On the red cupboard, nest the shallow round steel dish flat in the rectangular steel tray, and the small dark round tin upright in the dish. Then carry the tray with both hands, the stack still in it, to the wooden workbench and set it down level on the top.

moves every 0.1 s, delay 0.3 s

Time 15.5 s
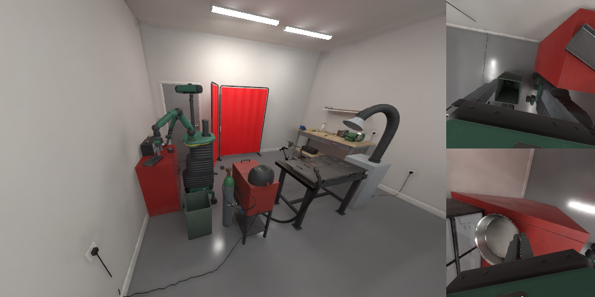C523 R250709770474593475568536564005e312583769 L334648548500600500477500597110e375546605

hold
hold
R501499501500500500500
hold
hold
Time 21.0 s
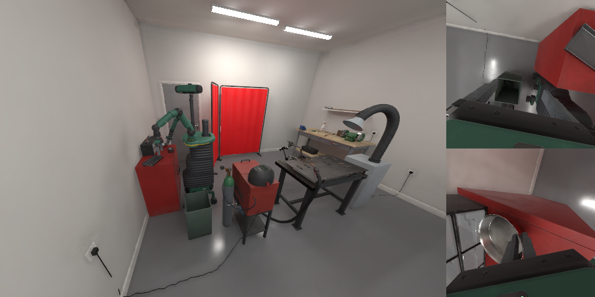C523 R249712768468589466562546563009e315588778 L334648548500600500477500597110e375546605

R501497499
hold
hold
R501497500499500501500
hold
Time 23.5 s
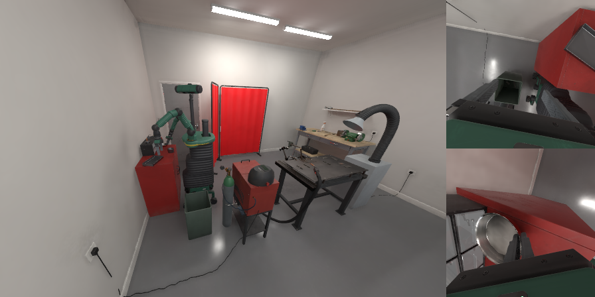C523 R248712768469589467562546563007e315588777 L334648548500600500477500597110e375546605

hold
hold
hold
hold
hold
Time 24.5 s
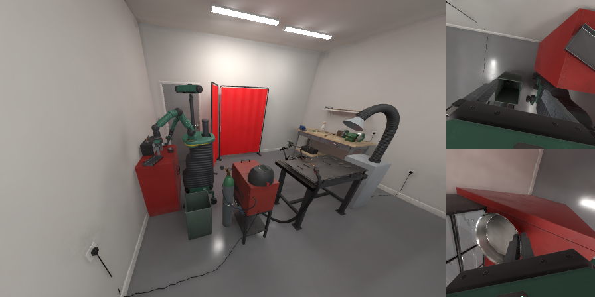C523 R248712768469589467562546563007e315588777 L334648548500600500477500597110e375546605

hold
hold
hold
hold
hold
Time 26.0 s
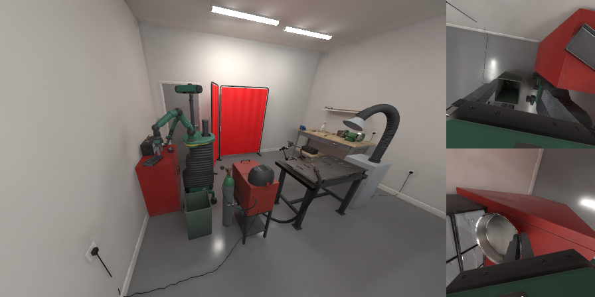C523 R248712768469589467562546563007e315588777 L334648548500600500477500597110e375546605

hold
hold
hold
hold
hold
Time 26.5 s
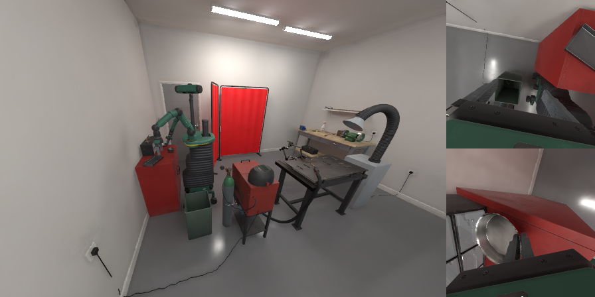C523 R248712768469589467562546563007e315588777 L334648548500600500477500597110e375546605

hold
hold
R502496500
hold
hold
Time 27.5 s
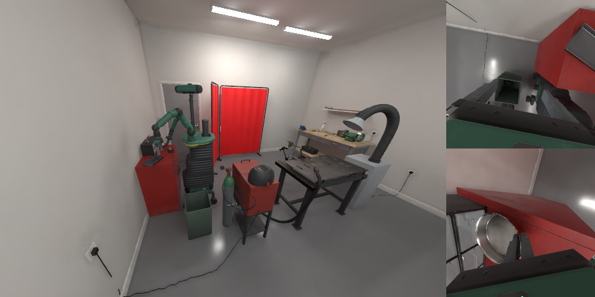C523 R249711768469589467562546563007e315587777 L334648548500600500477500597110e375546605

hold
hold
hold
hold
hold
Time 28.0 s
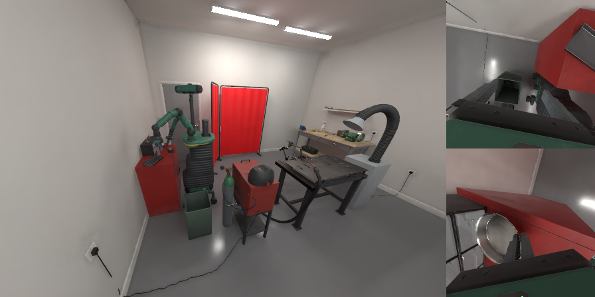C523 R249711768469589467562546563007e315587777 L334648548500600500477500597110e375546605

hold
hold
R501497500499500501506
hold
hold
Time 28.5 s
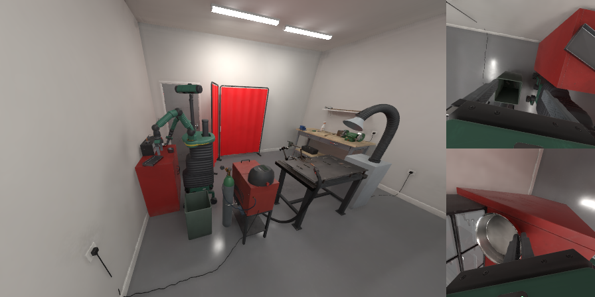C523 R249712768469589467562546563007e315587777 L334648548500600500477500597110e375546605

hold
hold
hold
R501498499500500500487
hold
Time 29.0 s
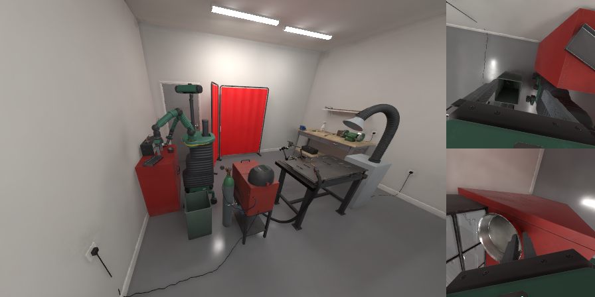C523 R249711768468588466562547563013e315587778 L334648548500600500477500597110e375546605

hold
R501497500
hold
hold
R501495500
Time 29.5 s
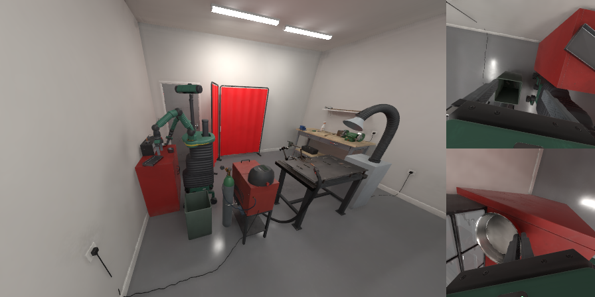C523 R249711768469589466563546563006e315587777 L334648548500600500477500597110e375546605

R501493500
R501490499
R501488499
R502487498
R504486499
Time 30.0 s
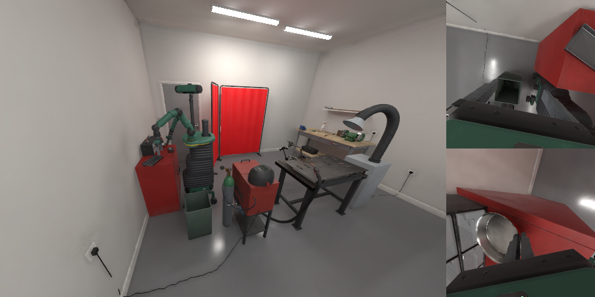C523 R249710768469589467563545564007e315586776 L334648548500600500477500597110e375546606

R505486499
R505486500499499503500
R505486500
R505486500
R506487499
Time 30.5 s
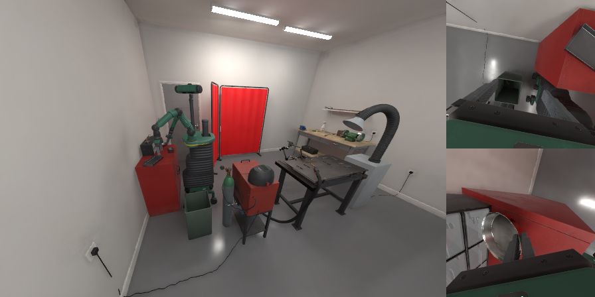C523 R250705768469589467562546564009e317581776 L334648548500600500477500597110e375546606

R506489499
R506492501
R503494500
R502496500499500500500
hold
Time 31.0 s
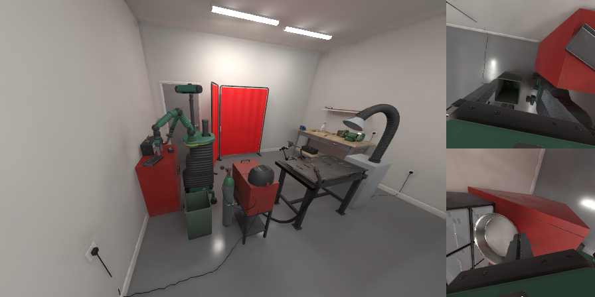C523 R252700768468588466561547564005e320578777 L334648548500600500477500597110e375546605

hold
hold
hold
R501498500
hold
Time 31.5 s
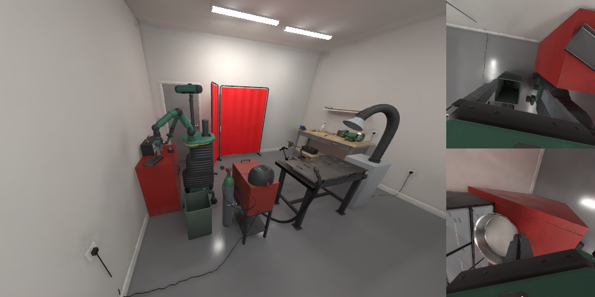C523 R253700768468588466562547563005e320577776 L334648548500600500477500597110e375546605

hold
hold
R504495499
R506493498
R509490496500498501500
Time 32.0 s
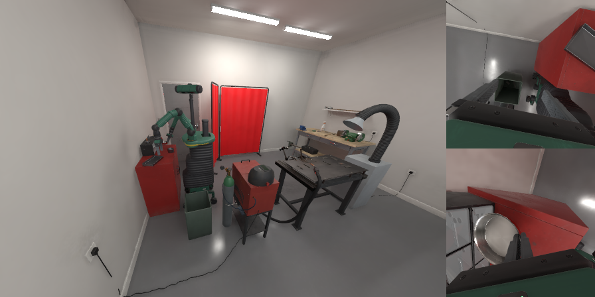C523 R252700768468588466562547563005e320577776 L334648548500600500477500597110e375546605

R511489494500497500500
R513487491500497500500
R514485487500497501500
R514484483500496501500
R515484480500495500500
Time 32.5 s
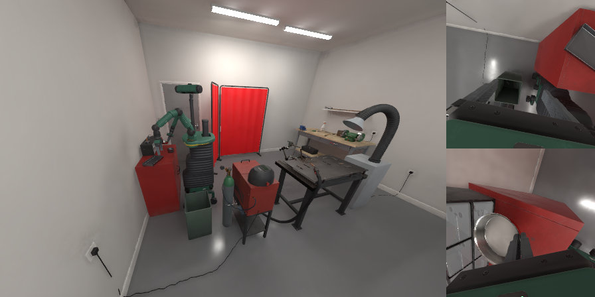C523 R256697766469589466560546565005e322574776 L334648548500600500477500597110e375546605

R517485474500495500500
R518486469501494501500
R517488466501494501500
R516489464500494500500
R515490463500494500500
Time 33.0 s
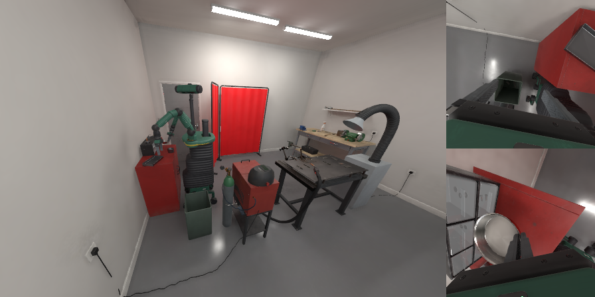C523 R264690754472589465554545572005e327563771 L334648548500600500477500597110e375546605

R514491463501493500500
R514491462501493500500
R513491461500493500500
R513493461500494501500
R513495460500494501500
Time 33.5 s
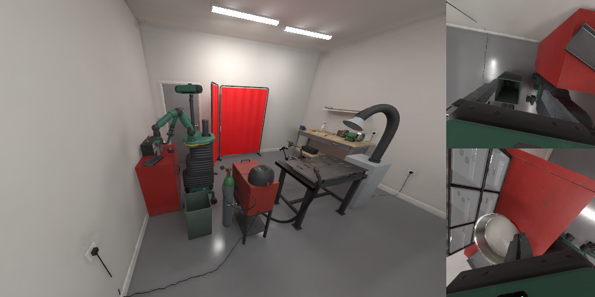C523 R271686736476591465546542578005e329558764 L334648548500600500477500597110e375546605

R512495460500493500500
R510494459500493500500
R508495460500494500500
R508495461500494500500
R509495461500493501500
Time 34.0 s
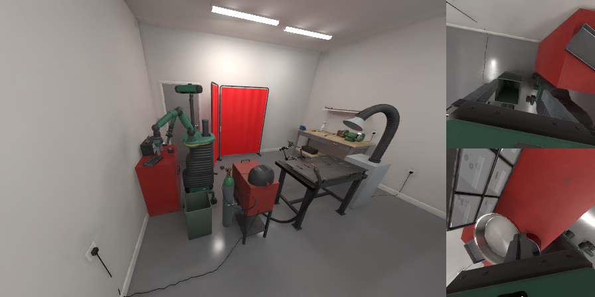C523 R277684713480591464535540584005e328553751 L334648548500600500477500597110e375546606

R508495461501493501500
R505496460501494501500
R502497460500494500500
R500498460500494500500
R498499461500494501500
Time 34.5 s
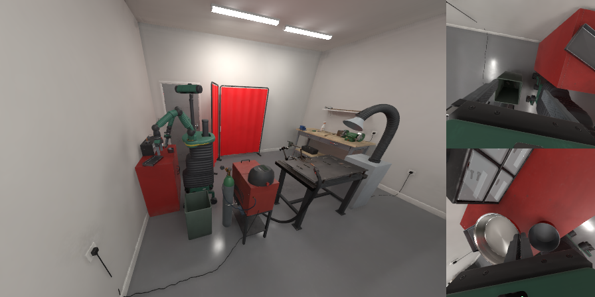C523 R281683691484592465525538589005e326552736 L334648548500600500477500597110e375546606

R496500462501493501500
R495500463500494501500
R495500462500494501500
R495500461500494501500
R493502462500495501500
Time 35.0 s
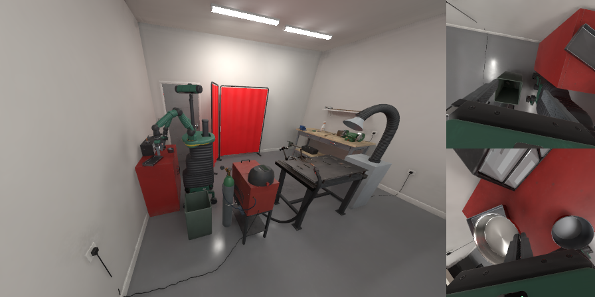C523 R279684672488593466516536592005e325555722 L334648548500600500477500597110e375546606

R492503464
R488504466
R484506468
R485509472
R487511478
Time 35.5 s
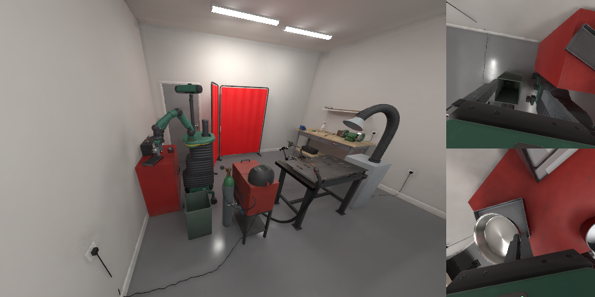C523 R275686652490594467509534594005e324562706 L334648547500600500477500597110e375546606

R488513485
R490514490
R493512495
R495510498
R497508501
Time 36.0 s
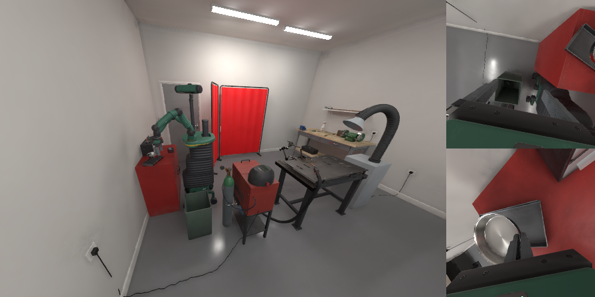C523 R267694638490594467509534594005e320576695 L334648547500600500477500597110e375546606

R499505502499500500500
R501501502
hold
hold
hold
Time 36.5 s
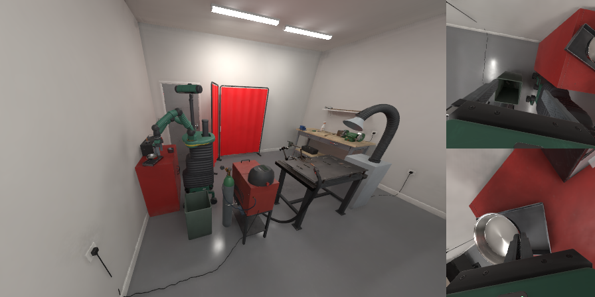C523 R265699638490594466509534594005e317580694 L334648548500600500477500597110e376546606

hold
hold
R501498502
hold
R501497502
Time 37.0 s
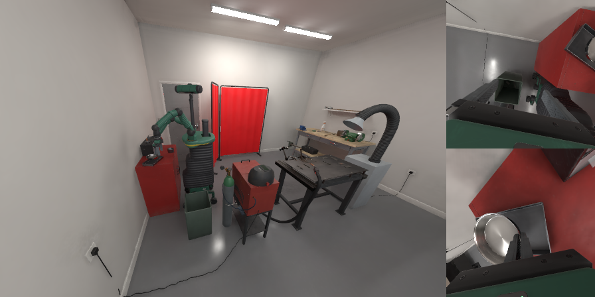C523 R265699638490594466509534594005e317580694 L334648548500600500477500597110e375546606

hold
hold
R501499501
R501500501
R502503502
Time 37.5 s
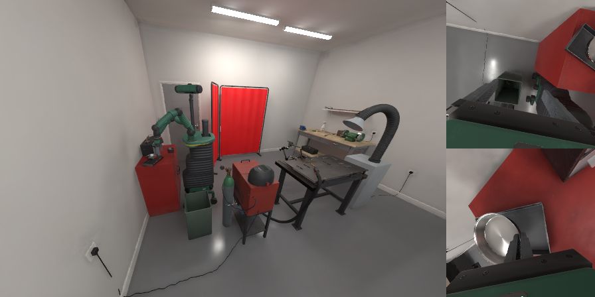C523 R265699638490594466509534594005e317580694 L334648548500600500477500597110e375546606

R502504502
R502505501
R501504500
R501505500
R501505501
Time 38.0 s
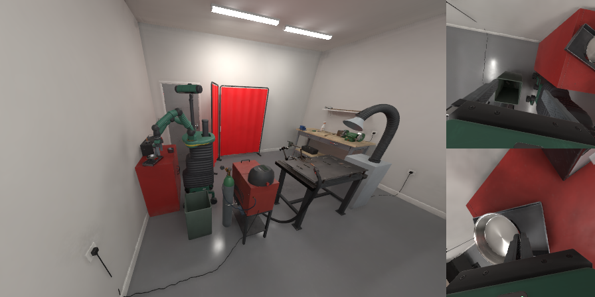C523 R266702638490594466509534594005e317581694 L334648548500600500477500597110e375546606

R501505502
R501504501
R501503501
hold
hold
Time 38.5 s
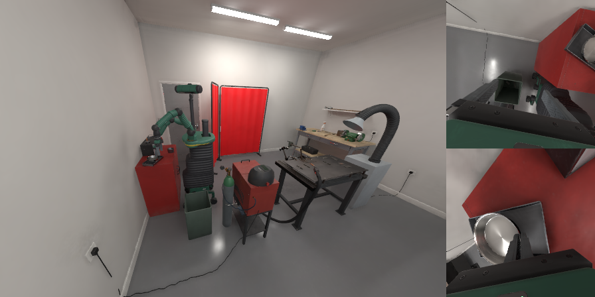C523 R266706638490594466509534594005e316584694 L334648547500600500477500597110e376546606

hold
R501498501
R501499501
R500499502
R500499502
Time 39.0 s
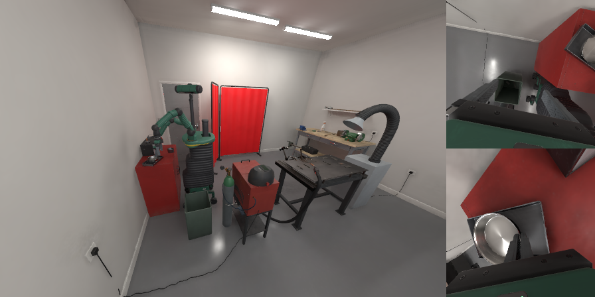C523 R266707638490594466509534594005e315585694 L334648548500600500477500597110e375546606

R500499501
R500500501
R501500501
R501500501
R501500501
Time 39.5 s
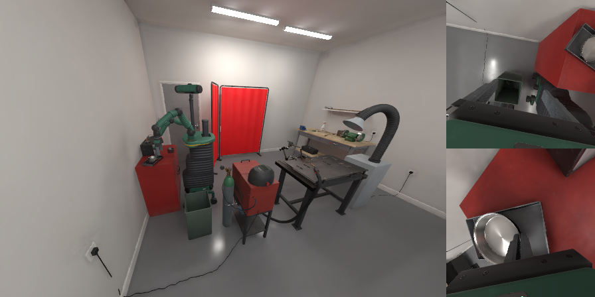C523 R265708638490594466509534594005e315586694 L334648548500600500477500597110e375546606

hold
R501499502
R501500502
hold
R501497501
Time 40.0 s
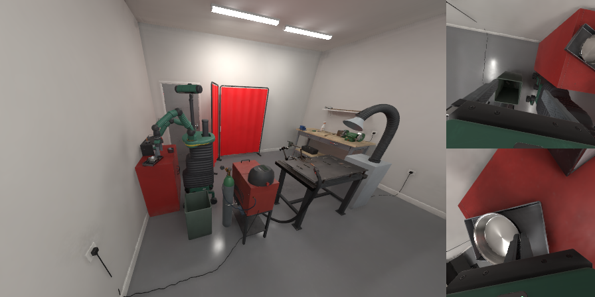C523 R265709638490594466509534594005e314587694 L334648547500600500477500597110e375546606

hold
R501497501
hold
hold
hold
